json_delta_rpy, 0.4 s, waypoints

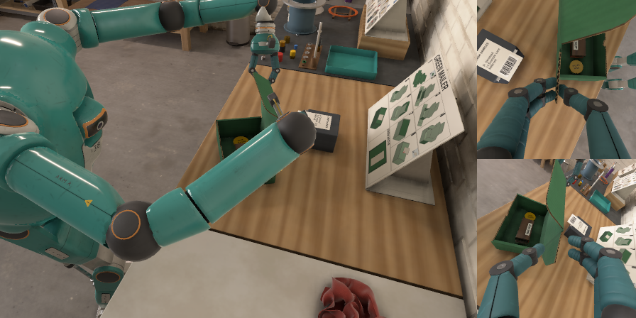R 629 -162 244, 19 77 -61, 89 12 43, 36, tips 0 -27 145, 12 26 147, -12 26 147. L 649 152 181, -6 -47 -88, -100 1 6, 0, tips 0 8 144, 12 -6 146, -12 -6 146. Base. Camera 423 -755 742, 12 71 -70, 99 -15 1

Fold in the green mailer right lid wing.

{"right": {"position": {"x": 13.8, "y": -4.4, "z": -5.0}, "rotation": {"roll": -10.2, "pitch": 11.1, "yaw": -5.7}, "thumb": {"thumb_x": 0.0, "thumb_y": 0.7, "thumb_z": -0.1}, "index": {"index_x": 0.0, "index_y": 0.1, "index_z": 0.0}, "middle": {"middle_x": 0.0, "middle_y": 0.2, "middle_z": 0.0}}, "left": {"position": {"x": -0.2, "y": 0.1, "z": 0.2}, "thumb": {"thumb_x": 0.0, "thumb_y": -25.8, "thumb_z": -16.5}, "index": {"index_x": 0.0, "index_y": 20.5, "index_z": -11.0}, "middle": {"middle_x": 0.0, "middle_y": 21.0, "middle_z": -11.1}}, "base": {"forward": 0.1, "left": 0.0, "turn_left": 0.0}}
